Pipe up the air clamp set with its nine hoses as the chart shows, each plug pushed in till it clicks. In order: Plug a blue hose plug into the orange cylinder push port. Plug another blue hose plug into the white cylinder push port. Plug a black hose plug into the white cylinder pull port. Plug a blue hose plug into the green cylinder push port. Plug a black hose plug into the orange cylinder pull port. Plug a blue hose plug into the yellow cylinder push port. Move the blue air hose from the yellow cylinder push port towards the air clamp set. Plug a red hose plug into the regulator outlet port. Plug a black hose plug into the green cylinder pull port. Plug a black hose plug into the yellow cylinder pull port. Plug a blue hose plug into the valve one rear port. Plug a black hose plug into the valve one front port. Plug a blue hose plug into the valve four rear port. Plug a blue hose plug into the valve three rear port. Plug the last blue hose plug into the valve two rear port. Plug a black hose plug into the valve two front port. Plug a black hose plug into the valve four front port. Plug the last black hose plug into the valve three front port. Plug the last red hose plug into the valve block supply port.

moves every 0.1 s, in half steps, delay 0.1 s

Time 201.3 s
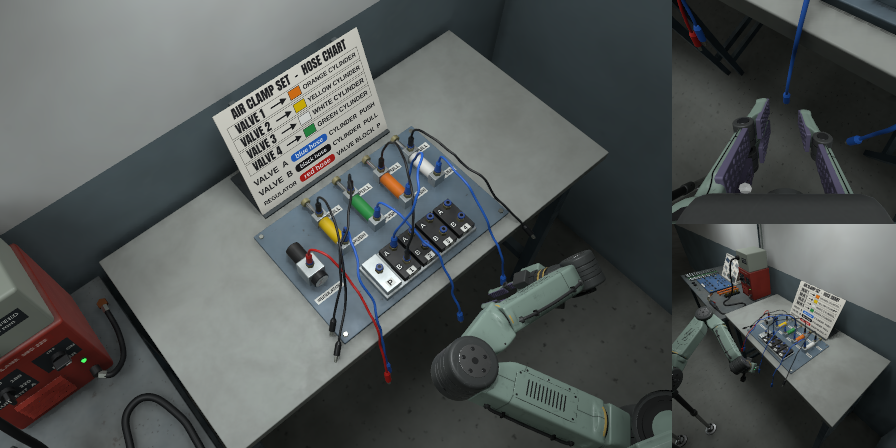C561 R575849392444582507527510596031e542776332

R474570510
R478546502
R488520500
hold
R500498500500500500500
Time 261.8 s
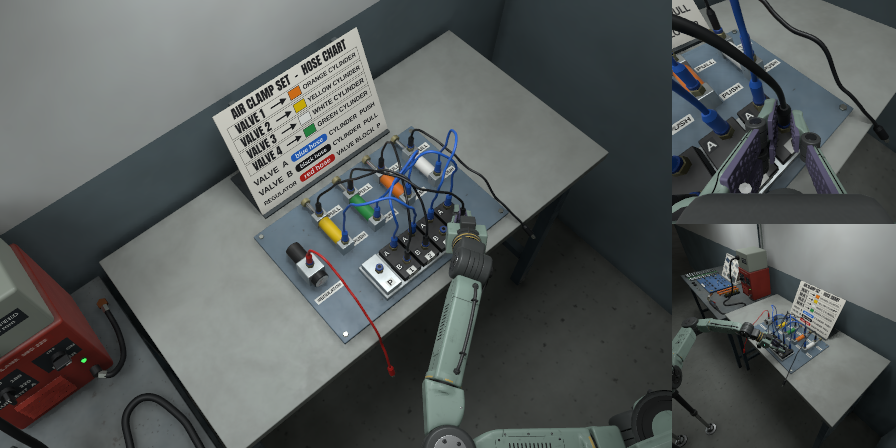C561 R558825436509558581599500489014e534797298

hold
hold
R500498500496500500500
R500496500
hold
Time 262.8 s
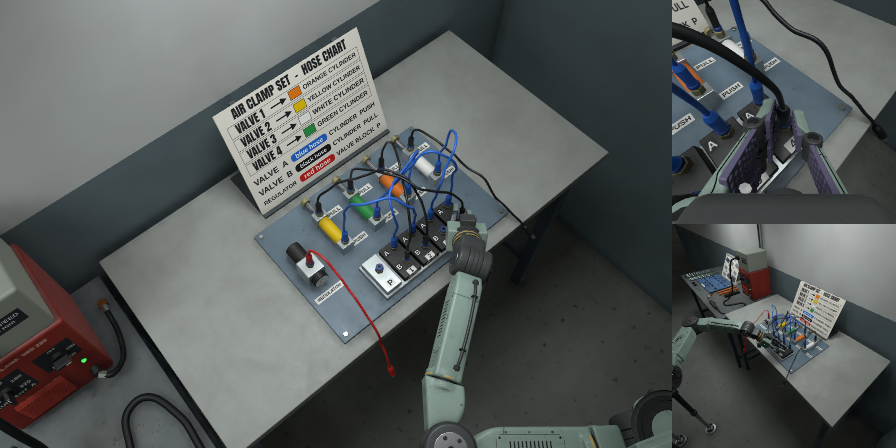C561 R558825436509560580599500489017e534796299

hold
hold
R498494490
R498482474
R501466454
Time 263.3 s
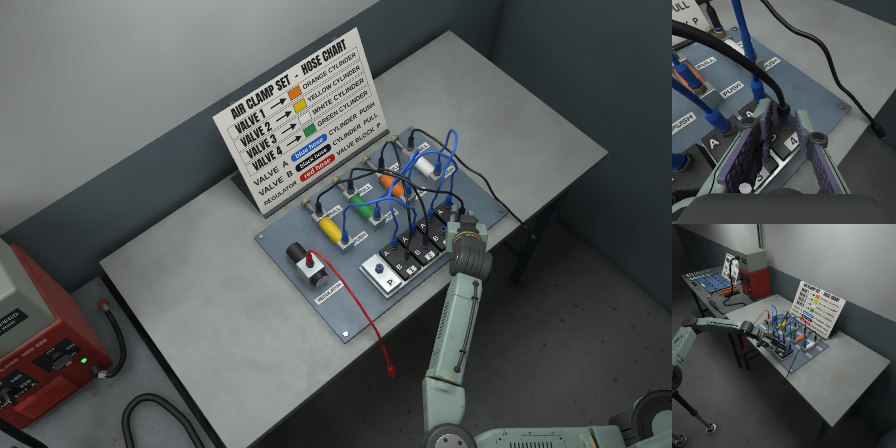C561 R558824434509560580599500489025e534796298

R509454436498498496500e509474442
R523458434490494490500e509464450
R539472450482490482500e508456478
R552490469476488478506e504454506
R558502481474488476500e502458524
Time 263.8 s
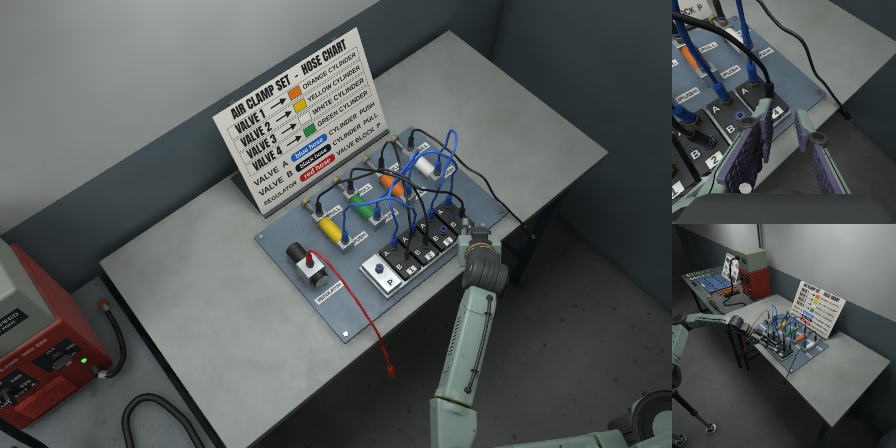C561 R562815421509564576600493494025e536789287

R560508491476486476500e500462536
R560514497476484478500e501462544
R558516501474484480500e503462552
R558516503474484480500e505464558
R556516507474482482500e507466560
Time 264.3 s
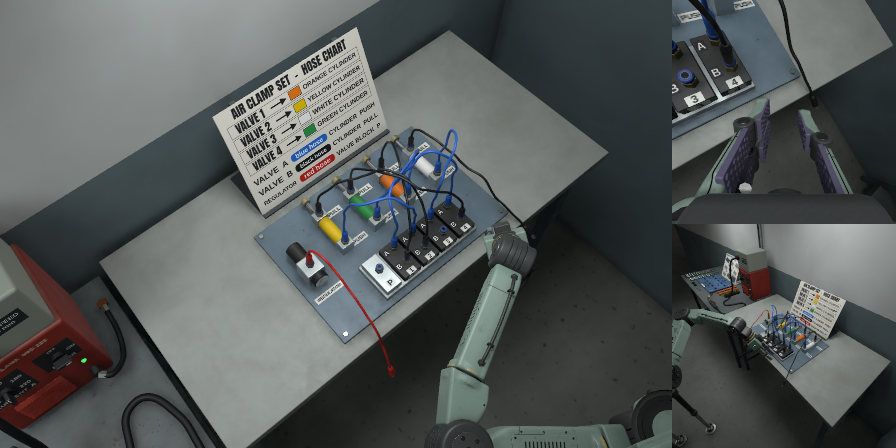C561 R577817418514578561596474511031e536778297

R556518507474482482500e509468564
R558518511474482482500e511470568
R556518515474480484500
R546518523474480486500
R536516536474480486500e513512588
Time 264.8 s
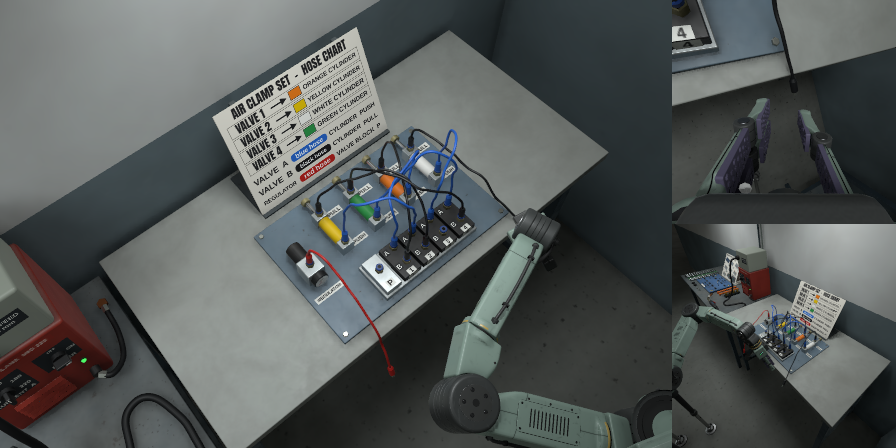C561 R594822421518589542586465537031e539770314

R521520546474480488500e513526590
R509530552474480488500
R505542546478484492500
R506552532488490496500
R506544516
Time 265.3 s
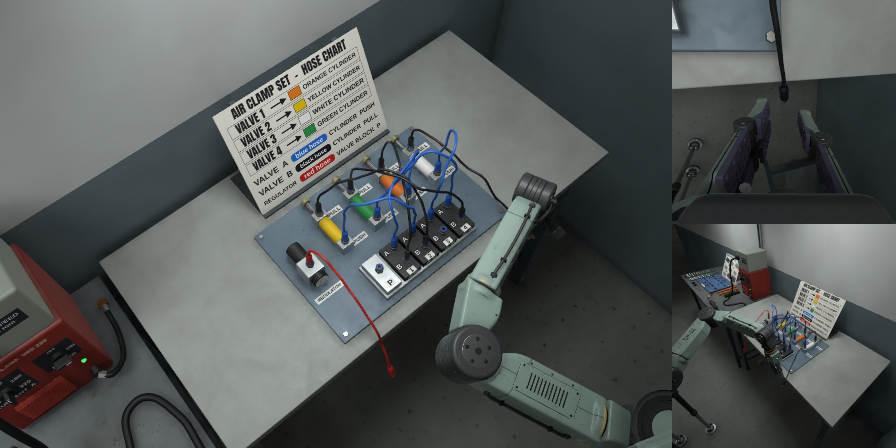C561 R598829432521594525575468557031e544774336

R504522506
hold
R500500500
hold
hold
R506508510488494498500
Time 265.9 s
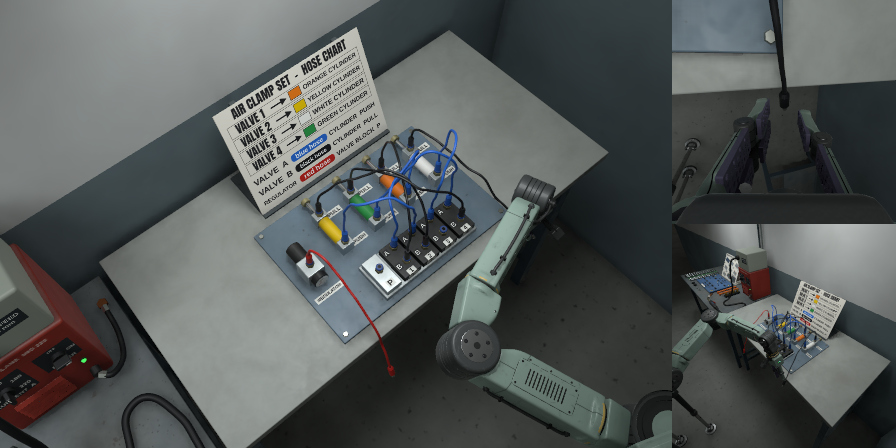C561 R599835434521595524574468559031e544777339

R510518518476490498500
R512530518472490498500e531500560
R508536510474490498500
R506534504484492500500
R506530502
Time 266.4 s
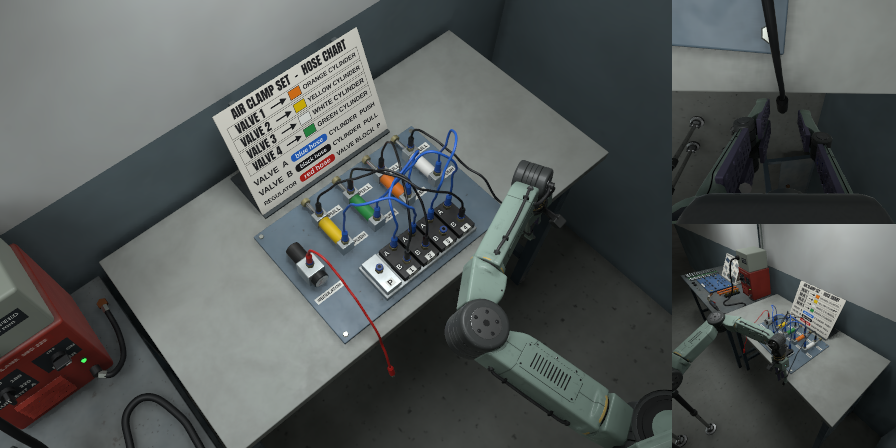C561 R601840437521597508569479569031e550778350

R506524502
R504516500
R502508500
R500504500
hold
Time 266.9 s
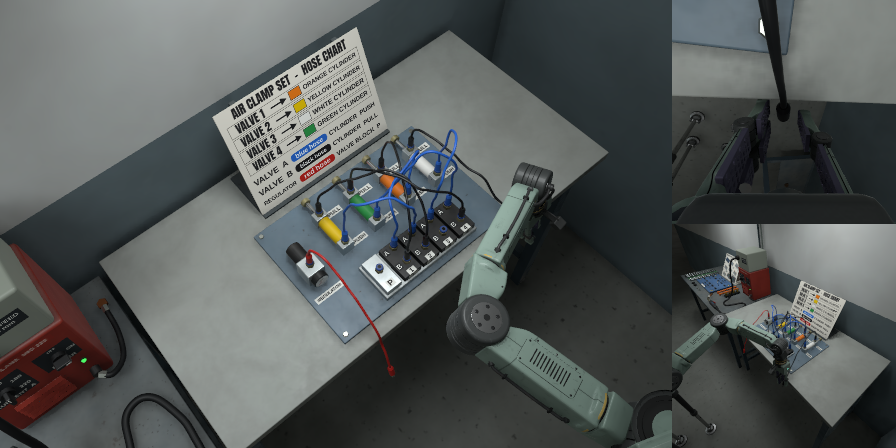C561 R602846437521598506568481571031e551781352

R500500500500500500469
hold
hold
hold
hold
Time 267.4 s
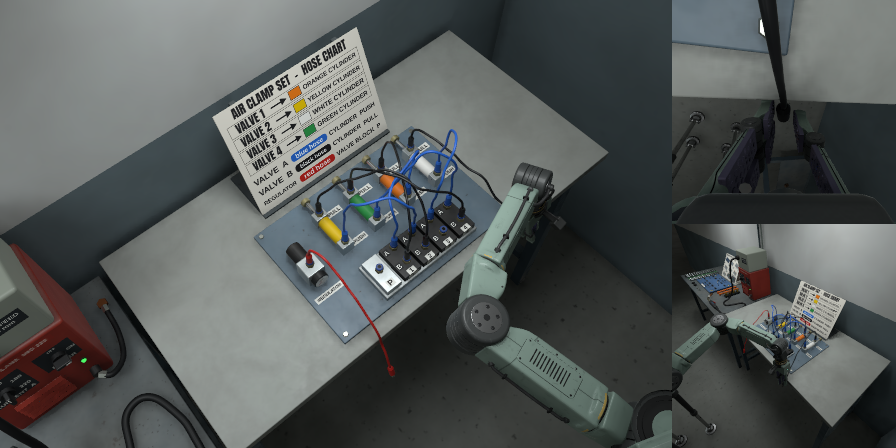C561 R602846437521598506568481571016e551781352

hold
hold
hold
hold
hold
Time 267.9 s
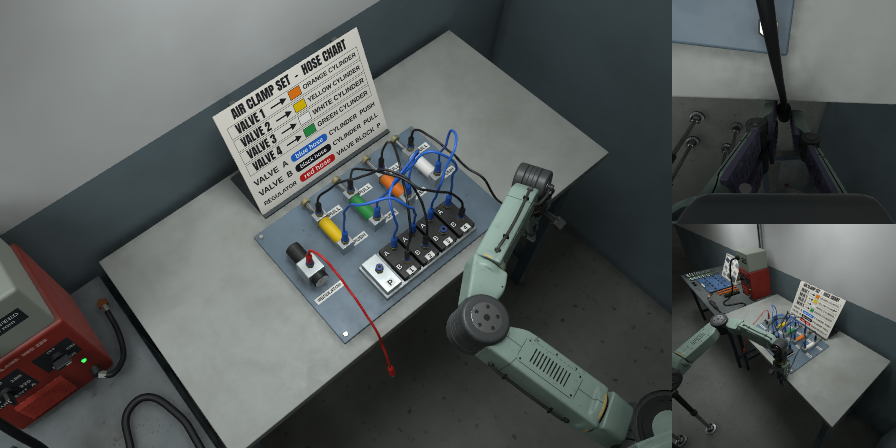C561 R602846437521598506568481571014e551781352

R506478492
R512454484e500472486
R508428480504502500500e500456478
R498410482508506502500
R478402490514510506500
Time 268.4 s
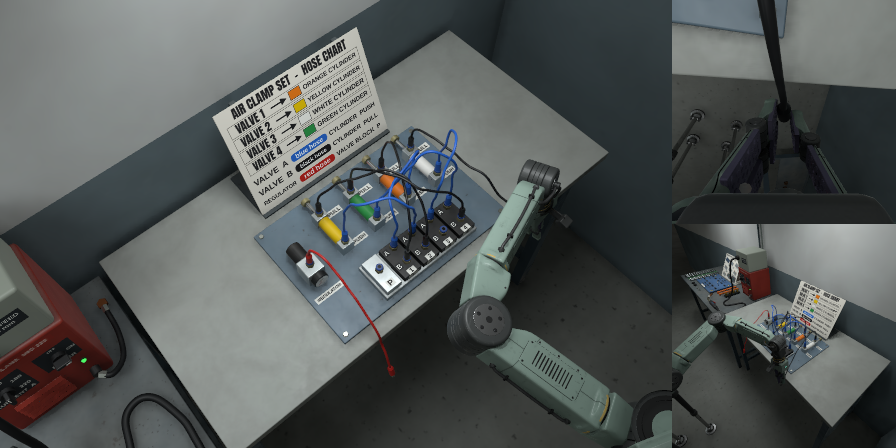C561 R604838435521598507569480570013e551775349

R464406498518512510500e488486468
R454410507520514512500
R452410511522516512500
R452406513522516514500e494488476
R452408515522514514500e494496484
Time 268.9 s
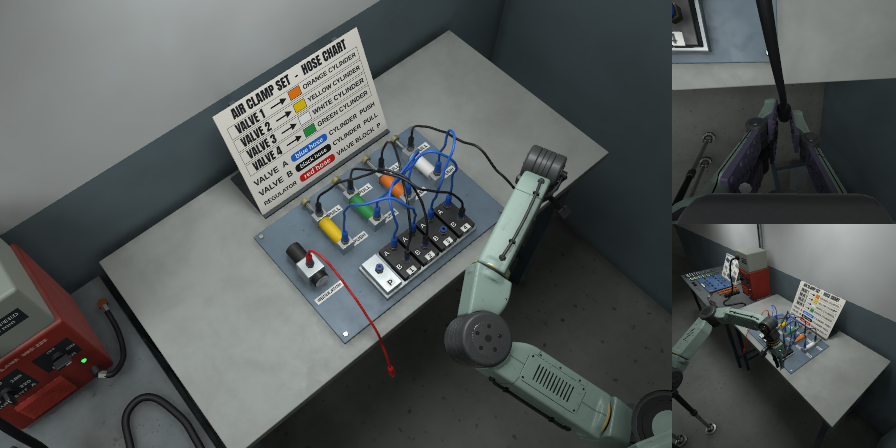C561 R595812435515596522578475557013e548769340

R450408517522514516500
R450412513522514516500
R444412507522516518500e494500484
R436420497522514518500e488508476
R428452475520512518500e475514446
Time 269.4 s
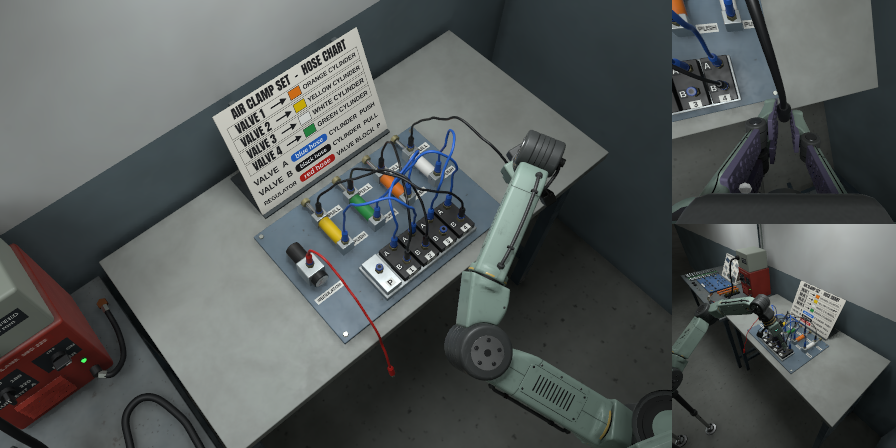C561 R581788438506591540588476541013e547767336

R423484453520512518500e465524418
R423518445520514520500e461546406
R425544447518514520500e463560404
R429562457518512520500e469570408
R434570467518510520500e477576416
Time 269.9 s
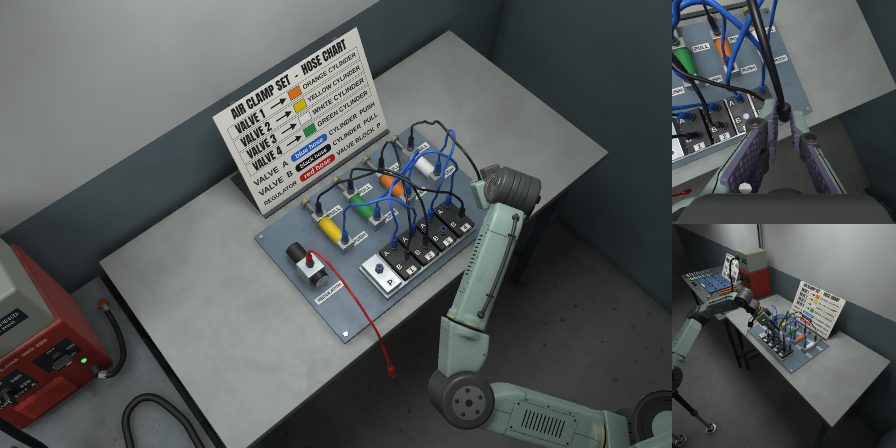C561 R561786427497582557596486526014e538776316

R444580483516510520500e485578434
R456588499514510518500e491574454
R474592514510506514500e494568474
R488586524508504508500e496556494
R498572518
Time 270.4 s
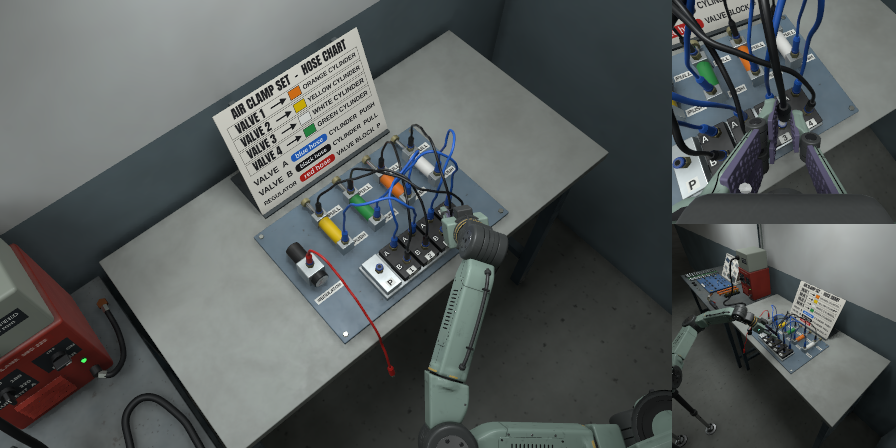C561 R548807425490572568599498516013e534796301

R500556508500500502500
R500530500
R500510500
hold
hold
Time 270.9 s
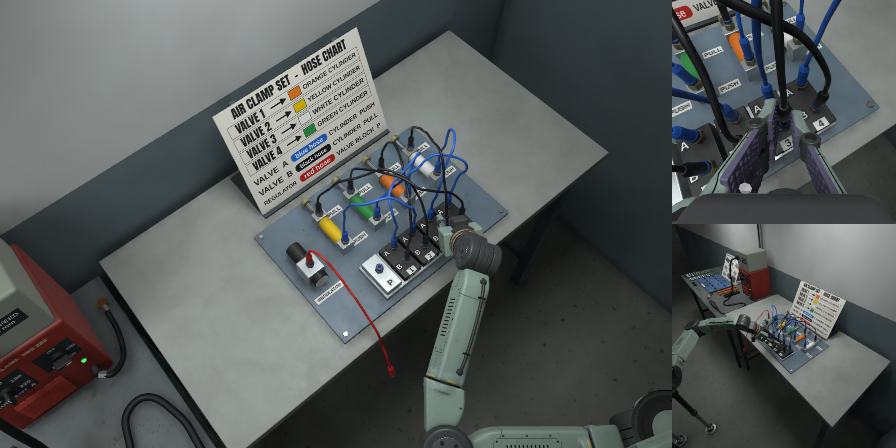C561 R548819427489571570599500515013e534803300

hold
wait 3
R500504500502500502500
R500506498
R500508498502500502500
R500508498502500504500
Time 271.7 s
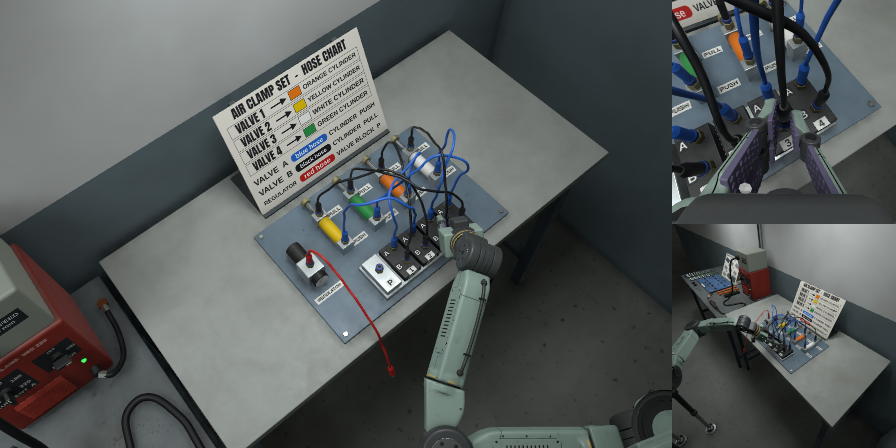C561 R548820427489571570599501515013e534803300

R500508500
R500508500
R500510500
R500512500
R500510500
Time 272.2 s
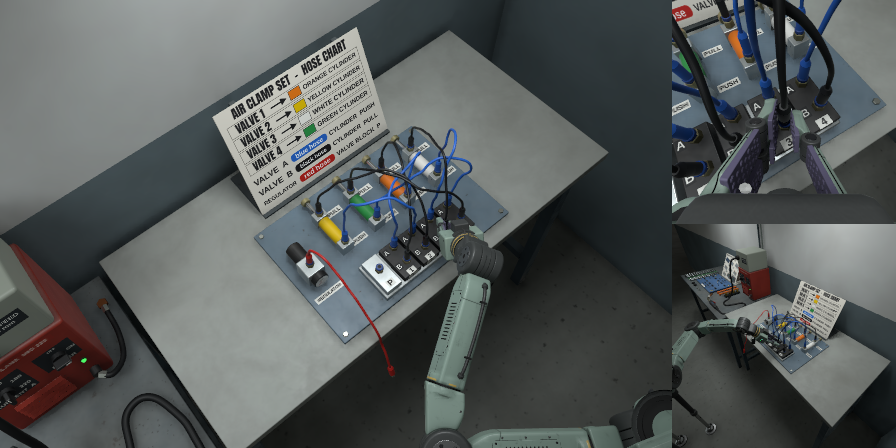C561 R548822427487570571599502515013e534805299

R500512500
R500514500
R500516500
R500514500
R500516500
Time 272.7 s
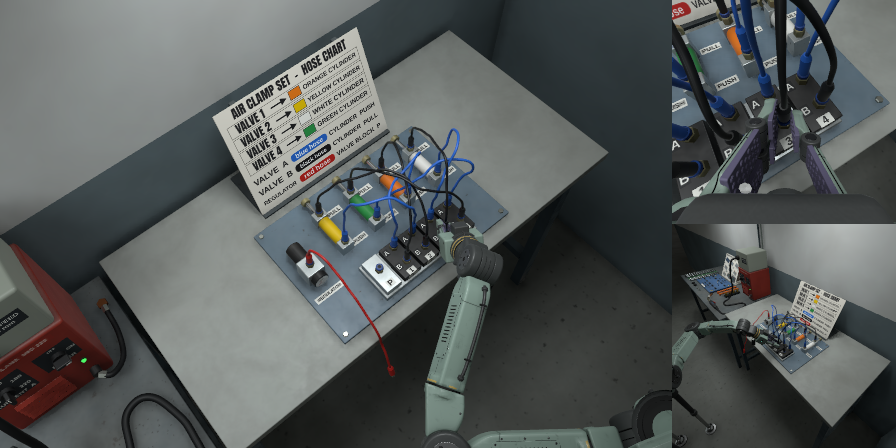C561 R548824427487569571599502515013e534807299

R500518500
R500522500
R500522500e500502500
R500520500e500500498
R500524500e500504500
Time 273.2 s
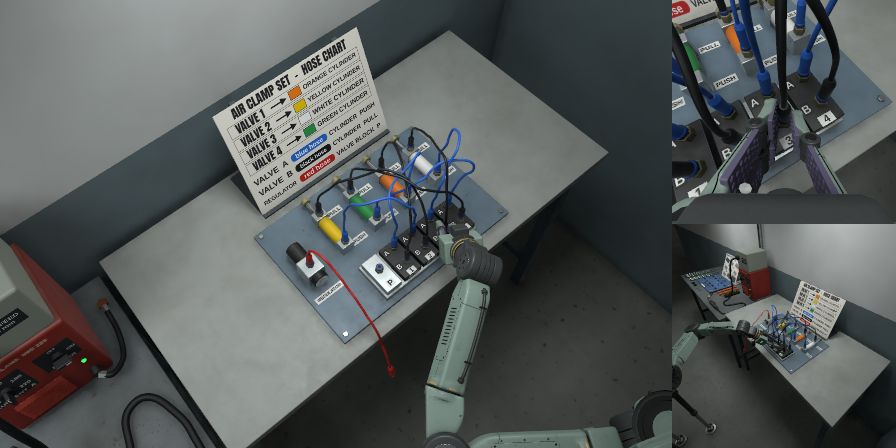C561 R548826427487568572599502515013e534808298

R500528500496500498500e502506502
R498502502498500500500
R500500502496500498500
hold
R500500500
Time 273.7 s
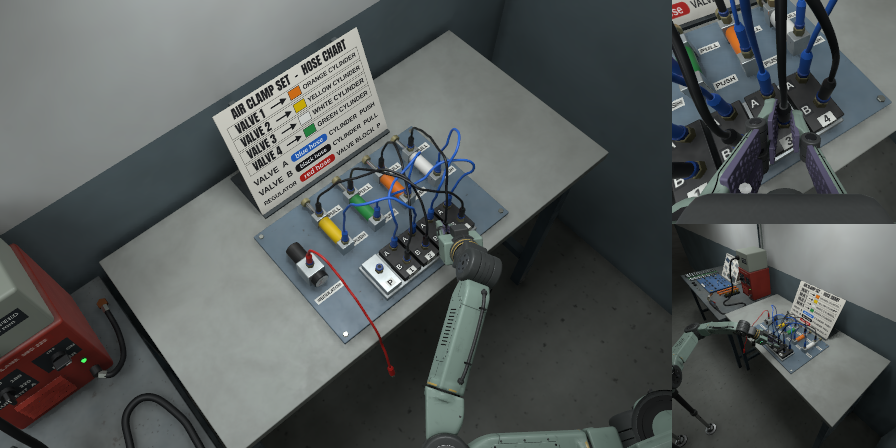C561 R548826427488568572599502515013e534808298

hold
hold
R500496500498500500500
R500494500
R500494500498500500500
hold
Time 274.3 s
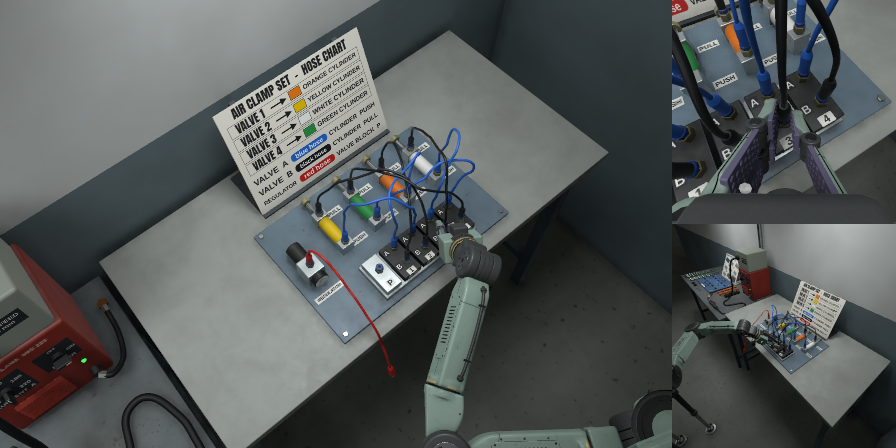C561 R548825427488569571599502515013e534807299

hold
R500500500
hold
hold
R500500500500500500500
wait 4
R500500500500500500515
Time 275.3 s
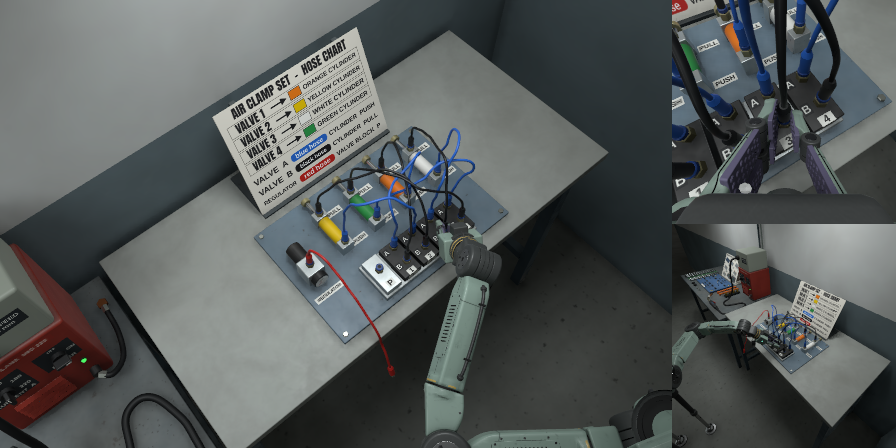C561 R548825427488570571599502515013e534807299

R500500500500500500512
hold
hold
R500496496
R504476480
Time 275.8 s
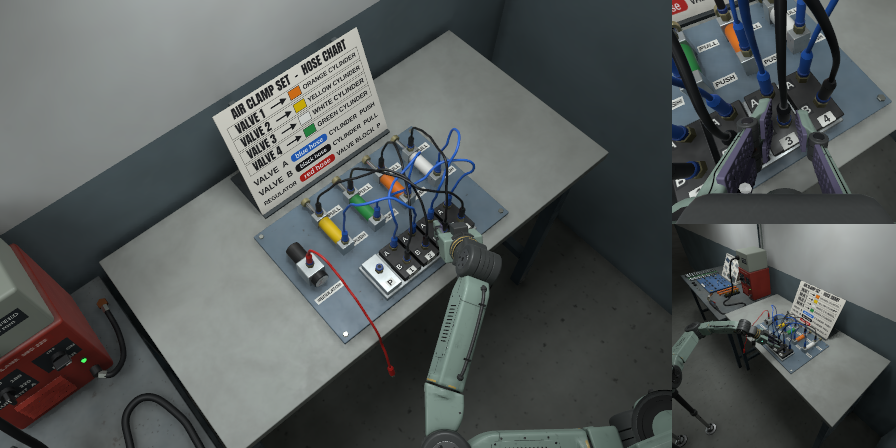C561 R548825427488570571599502515026e534807299

R507460458
R507450434500496498500
R505452418498492498500e507470432
R499464408490482494500
R495480404484474492506
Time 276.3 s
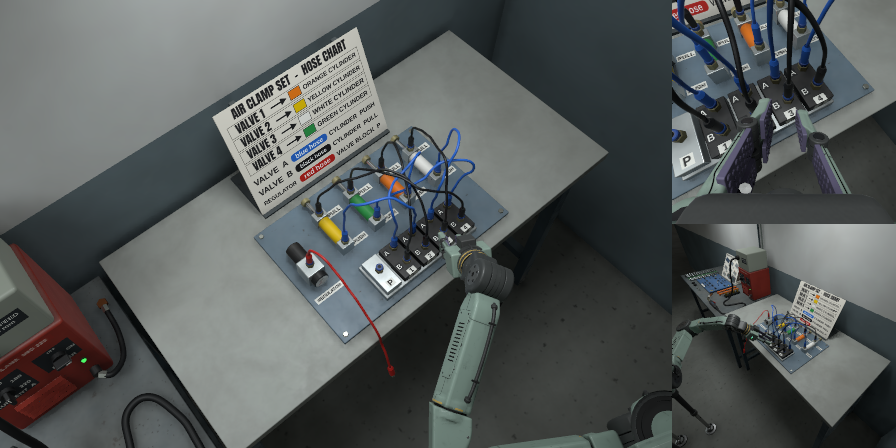C561 R549815411485571569598501520026e535803289

R491494406484468490500
R487508408484466490500e515472448
R483516410484464492500e517474448
R481522414484464492500e517478452
R481530414484462494500e519482452
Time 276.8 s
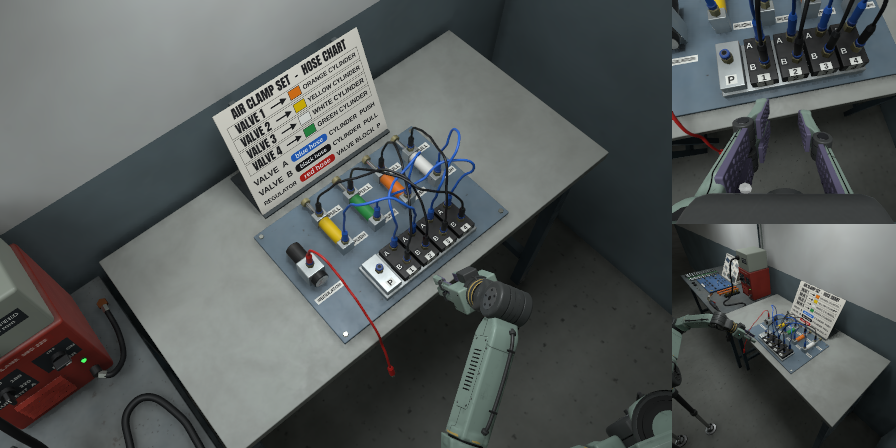C561 R545814389474579555589499545032e539795273

R479532416486462496500
R477540418486462496500
R475544426488462498500
R473554434488462500500
R471564444488462500500e508498484
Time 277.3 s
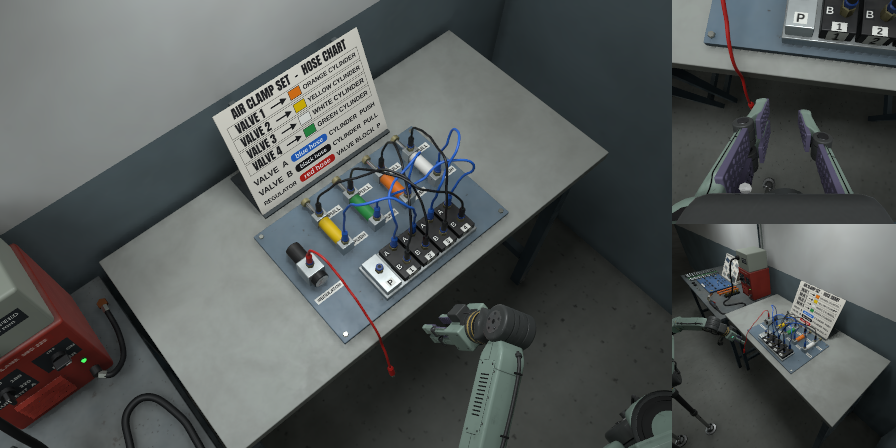C561 R539824368461586534569503573032e544793262

R467576458490462500500e498502502
R468580476490462504500e486508522
R468584492490462506500e477514542
R468588500492464506500e473522554
R464590502492466506500e475530554
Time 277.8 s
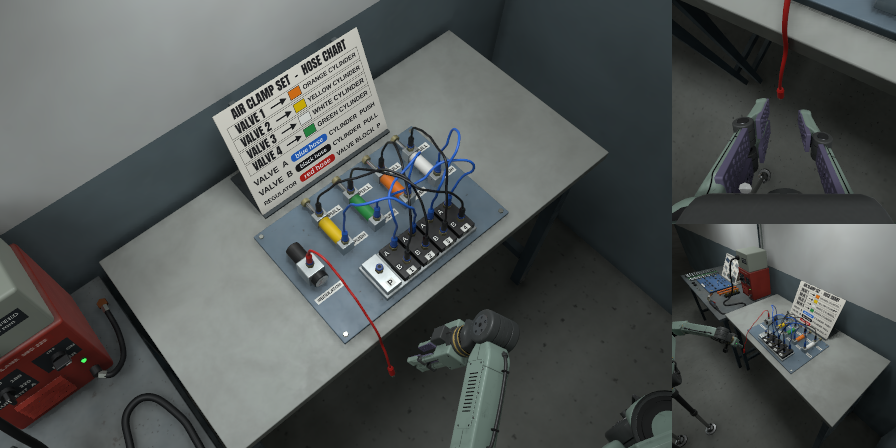C561 R530846359451587508537512592032e542795264

R462588500494470506500
R462582500496482504500
R468562500
R482534498
R494510500
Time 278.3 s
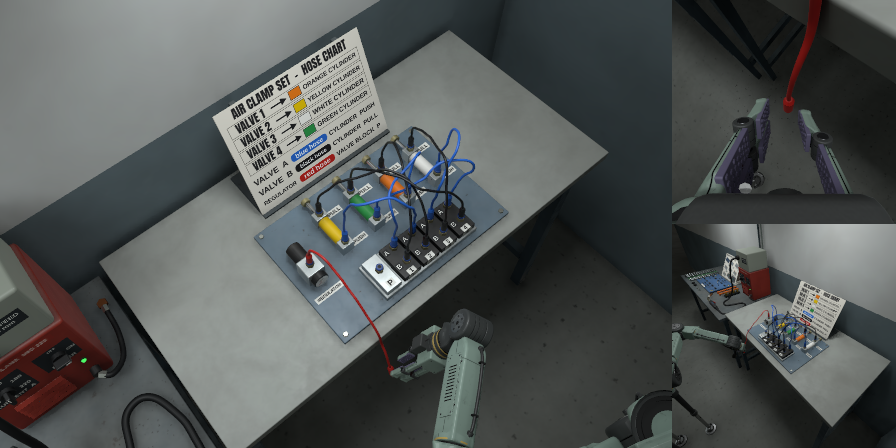C561 R521866359447585496519517597032e539804273

hold
hold
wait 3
R500502500
Re500494502
hold
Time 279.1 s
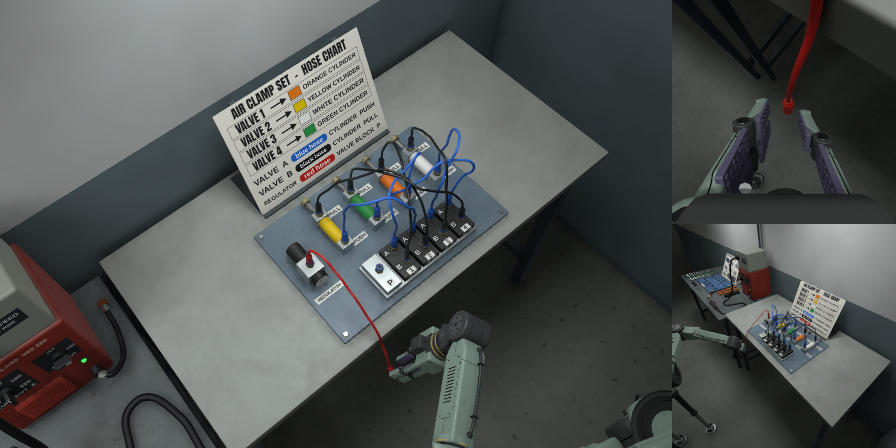C561 R520867359447585496520517597032e539805272

hold
R500504500500498500500
R496514504
R490526506
R486530504
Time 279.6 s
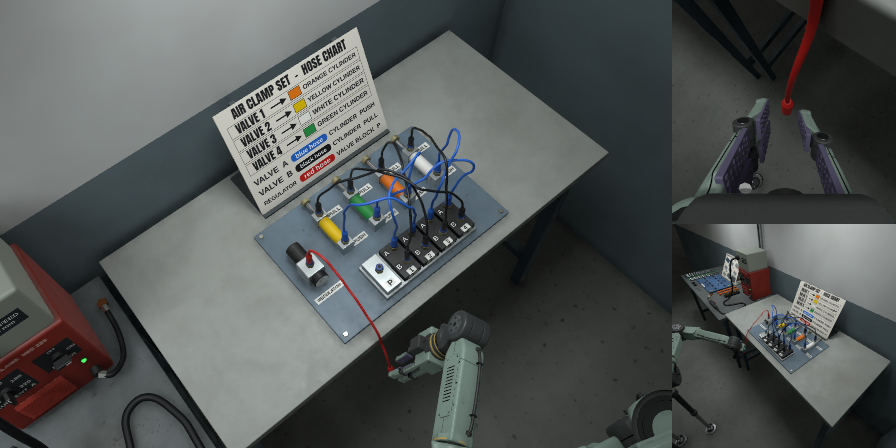C561 R520869359447585496519517597032e539805273

R486526500
R488520500
R492514498
R496506500
R498502500
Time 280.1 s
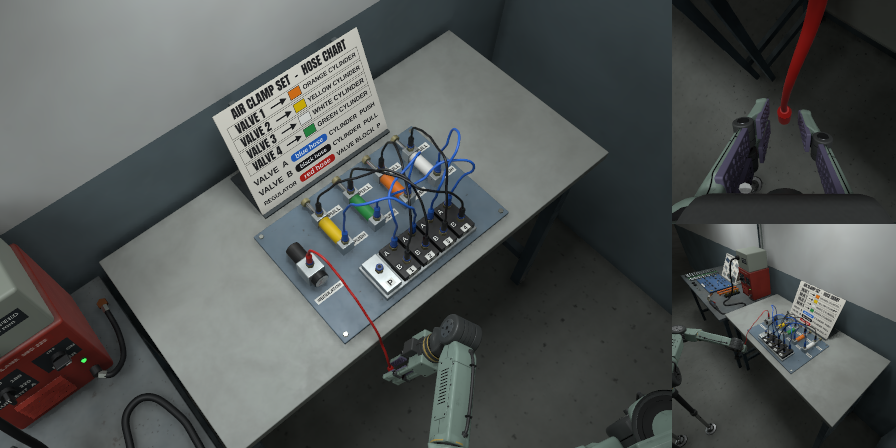C561 R517874359447585496519517597032e539808273

hold
R500500500500500500468
hold
hold
hold
hold
